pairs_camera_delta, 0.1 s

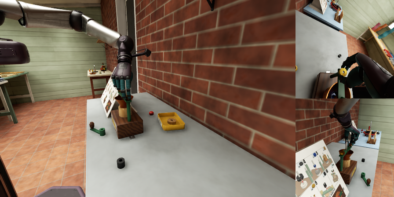R -85 -15 561, 2 95 32, -3 32 -95, 21, tips 15 28 124, 24 64 125, 6 64 125, -10 41 57, -22 41 52. Base. Camera 348, -2 -95 -31

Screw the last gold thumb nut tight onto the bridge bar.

position x=-1 y=+0 z=-1 rotation rx=+0.1 ry=+33.7 rz=+11.3 grip=-15 thumb thumb_x=+1 thumb_y=+19 thumb_z=-6 index index_x=-1 index_y=-8 index_z=-3 middle middle_x=+0 middle_y=-10 middle_z=-4 ring ring_x=+0 ring_y=+0 ring_z=+0 little little_x=+0 little_y=+0 little_z=+0 | base forward=+0 left=+0 turn_left=+0.0
